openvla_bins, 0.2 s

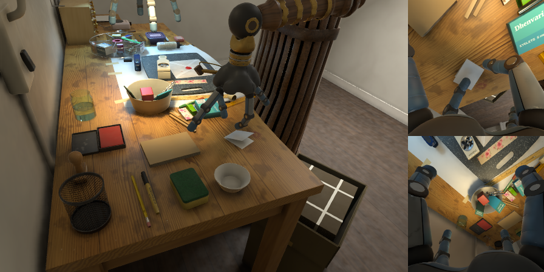R -194 -396 872, -5 80 60, 36 57 -74, 195, tips 0 -110 179, 109 0 179, 0 109 179, -109 0 179. L 84 -53 801, -6 80 60, -56 -52 64, 45, tips 0 33 179, 146 0 157, 0 -32 179, -146 0 157. Camera 489, 5 -80 -60

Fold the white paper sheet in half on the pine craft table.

128 128 128 128 128 128 255 128 128 128 128 128 128 128 128 128 128 128 128 128 128 128 130 109 113 62 128 128 128 128 128 128 128 128 128 128 128 128
